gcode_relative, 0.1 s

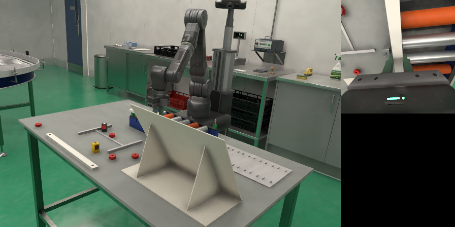R 501 100 99, 0 0 -100, -100 1 0, 25. Base. Camera 1420 1067 569, -69 -66 -31, -71 71 6

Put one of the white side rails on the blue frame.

G91 G1 X-0.1 Y-0.1 Z-0.4 A0.0 B0.0 C0.0 S42.2
